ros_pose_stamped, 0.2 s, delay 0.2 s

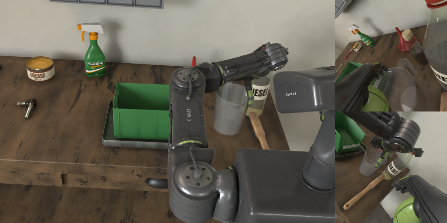R 414 -127 243, 0 0 -100, 94 34 0, 96, tips 15 -12 123, 21 106 124, 4 106 125, -13 107 122, -28 104 102. L 592 48 141, 0 1 -100, -66 -75 0, 96, tips 16 9 123, 21 -119 116, 3 -117 119, -13 -113 118, -28 -111 97. Camera -480 301 876, 79 -3 -61, 1 -100 6
right_pose: {position: {x: 0.4145, y: -0.1275, z: 0.2431}, orientation: {x: -0.574, y: -0.819, z: -0.001, w: 0.001}}
right_gripper: {position: 0.0960}
right_thumb: {thumb_x: 0.0150, thumb_y: -0.0120, thumb_z: 0.1231}
right_index: {index_x: 0.0211, index_y: 0.1057, index_z: 0.1242}
right_middle: {middle_x: 0.0039, middle_y: 0.1062, middle_z: 0.1253}
right_ring: {ring_x: -0.0125, ring_y: 0.1067, ring_z: 0.1216}
right_little: {little_x: -0.0282, little_y: 0.1044, little_z: 0.1022}
left_pose: {position: {x: 0.5916, y: 0.0476, z: 0.1409}, orientation: {x: -0.935, y: 0.356, z: 0.001, w: 0.003}}
left_gripper: {position: 0.0960}
left_thumb: {thumb_x: 0.0157, thumb_y: 0.0094, thumb_z: 0.1226}
left_index: {index_x: 0.0213, index_y: -0.1187, index_z: 0.1160}
left_middle: {middle_x: 0.0035, middle_y: -0.1170, middle_z: 0.1185}
left_ring: {ring_x: -0.0129, ring_y: -0.1126, ring_z: 0.1182}
left_little: {little_x: -0.0282, little_y: -0.1111, little_z: 0.0975}

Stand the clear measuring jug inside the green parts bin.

right_pose: {position: {x: 0.4143, y: -0.1278, z: 0.2432}, orientation: {x: -0.574, y: -0.819, z: -0.001, w: 0.000}}
right_thumb: {thumb_x: 0.0149, thumb_y: -0.0119, thumb_z: 0.1231}
left_pose: {position: {x: 0.5869, y: 0.0609, z: 0.2025}, orientation: {x: -0.912, y: 0.411, z: 0.001, w: 0.001}}
left_thumb: {thumb_x: 0.0151, thumb_y: -0.0232, thumb_z: 0.1258}
left_index: {index_x: 0.0202, index_y: -0.1013, index_z: 0.1223}
left_middle: {middle_x: 0.0045, middle_y: -0.1057, middle_z: 0.1212}
left_ring: {ring_x: -0.0126, ring_y: -0.1073, ring_z: 0.1196}
left_little: {little_x: -0.0282, little_y: -0.1103, little_z: 0.0975}
